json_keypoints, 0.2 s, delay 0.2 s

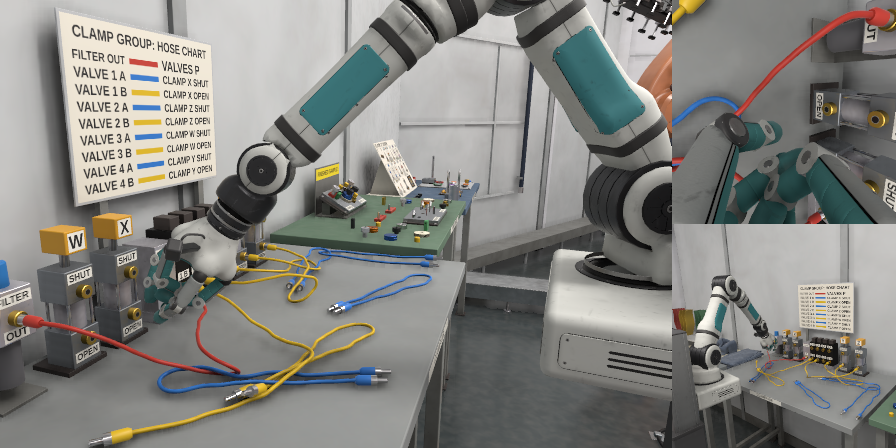R 667 286 117, 55 27 -79, 64 -74 19, 23, tips 0 -16 146, -20 7 93, 16 21 146, -9 13 146, 12 4 124. Base. Camera 159 806 393, 40 -89 -22, -91 -41 1
{"arm": {"points": [601.2, 253.4, 211.7, 653.3, 301.5, 112.6, 680.8, 269.6, 120.8], "thumb": [0.0, -16.3, 146.4], "index": [-20.0, 6.8, 93.0], "middle": [15.6, 21.4, 146.3], "ring": [-9.3, 12.7, 146.2], "little": [12.3, 4.0, 124.3]}, "base": [0.0, 0.0, 0.000]}

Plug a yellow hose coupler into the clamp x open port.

{"arm": {"points": [575.1, 301.3, 203.8, 612.3, 354.6, 100.7, 645.9, 328.9, 108.5], "index": [-20.0, 6.7, 93.9], "middle": [15.6, 21.2, 146.3], "ring": [-9.2, 12.8, 146.2], "little": [12.7, 3.6, 124.0]}, "base": [0.1, 0.0, 0.000]}
